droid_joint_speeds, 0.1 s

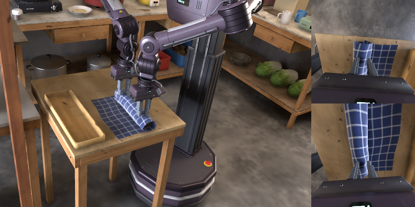R joints 83 23 -109 96 -69 -8 92, 432 -71 58, 0 0 -100, 94 -35 0, 23. L joints 91 18 -120 86 -60 3 48, 489 84 58, 0 0 -100, 94 -34 0, 23. Torso joints 765. Camera 1340 706 774, -70 -47 -54, -61 78 12

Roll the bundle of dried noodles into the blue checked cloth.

[0.02, 0.02, 0.01, -0.08, 0.00, 0.05, -0.10, 0.79, -0.02, -0.08, 0.01, -0.15, -0.01, 0.06, -0.05, 0.79, 0.001]
